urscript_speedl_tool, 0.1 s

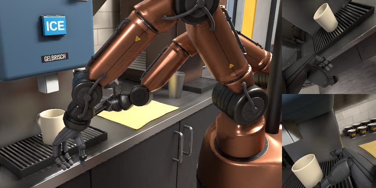R -204 335 881, -79 38 -48, -52 0 86, 81, tips 12 -17 100, 17 91 103, 3 95 102, -11 95 99. L -167 382 642, 24 97 -10, 90 -26 -35, 27, tips 13 -19 105, 18 -59 106, 3 -60 105, -10 -60 102. Camera 446, 0 29 96, 100 -1 0

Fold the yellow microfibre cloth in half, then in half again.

speedl(in_tool([-0.071, 0.039, -0.207, 0.12, -0.43, -0.02]), a=5) # right
rq_move(25) # right
set_thumb([0.000, 0.000, 0.000]) # right
set_index([0.000, 0.000, 0.000]) # right
set_middle([0.000, 0.000, 0.000]) # right
set_ring([0.000, -0.010, 0.005]) # right
speedl(in_tool([0.000, 0.000, 0.000, 0.00, 0.00, 0.00]), a=5) # left
rq_move(169) # left
set_thumb([0.000, 0.000, 0.000]) # left
set_index([0.000, 0.000, 0.000]) # left
set_middle([0.000, 0.000, 0.000]) # left
set_ring([0.000, 0.000, 0.000]) # left
